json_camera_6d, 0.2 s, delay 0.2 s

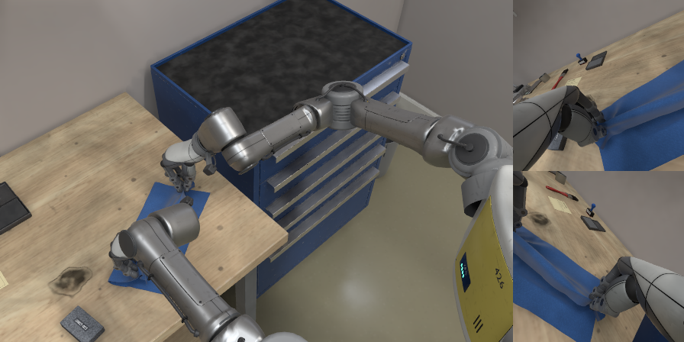R -183 35 1303, -1 67 74, -97 -19 16, 0, tips 17 41 135, 25 53 135, 7 52 136, -11 51 132. L -255 201 1160, 0 63 78, 98 16 -12, 0, tips 18 -45 134, 25 -59 135, 6 -58 135, -11 -53 131. Camera 1964, 1 -65 -76
{"right": {"position": [-0.183, 0.035, 1.303], "rotation": [-0.247, 0.720, -0.649, -0.969, -0.192, 0.157], "gripper": 0.000, "thumb": [0.017, 0.041, 0.135], "index": [0.025, 0.053, 0.135], "middle": [0.007, 0.052, 0.136], "ring": [-0.011, 0.051, 0.132]}, "left": {"position": [-0.255, 0.201, 1.160], "rotation": [0.197, -0.762, 0.617, 0.980, 0.156, -0.120], "gripper": 0.000, "thumb": [0.018, -0.045, 0.134], "index": [0.025, -0.059, 0.135], "middle": [0.006, -0.058, 0.135], "ring": [-0.011, -0.053, 0.131]}}

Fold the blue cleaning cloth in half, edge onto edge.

{"right": {"position": [-0.156, 0.048, 1.307], "rotation": [-0.247, 0.721, -0.648, -0.969, -0.191, 0.157], "gripper": 0.000, "thumb": [0.019, 0.059, 0.129], "index": [0.024, 0.046, 0.133], "middle": [0.006, 0.048, 0.134], "ring": [-0.011, 0.052, 0.131]}, "left": {"position": [-0.234, 0.212, 1.164], "rotation": [0.198, -0.757, 0.623, 0.980, 0.157, -0.120], "gripper": 0.000, "thumb": [0.019, -0.055, 0.131], "index": [0.024, -0.052, 0.133], "middle": [0.006, -0.055, 0.133], "ring": [-0.011, -0.053, 0.131]}}
